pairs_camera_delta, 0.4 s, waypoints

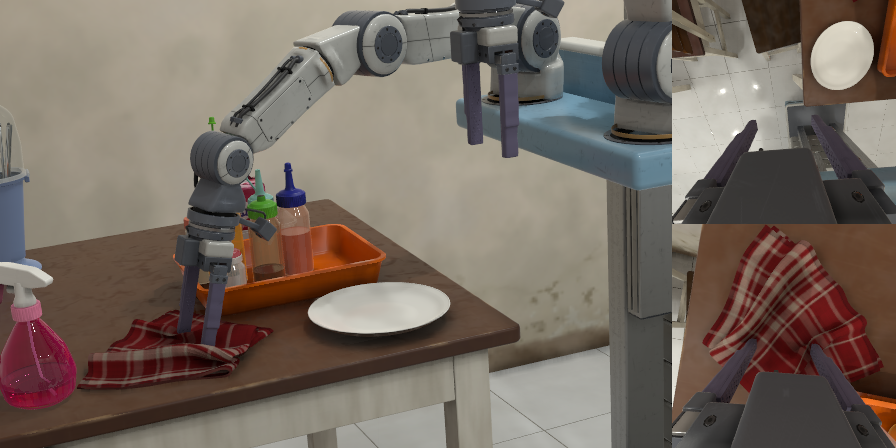R -190 151 1519, -16 98 15, -45 -21 87, 80. L 187 -100 1342, 8 96 28, -33 -23 92, 80. Camera 1316, -8 -96 -28

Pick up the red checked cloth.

R: position x=+0 y=+7 z=+2 grip=-20 | L: position x=+0 y=+0 z=+0
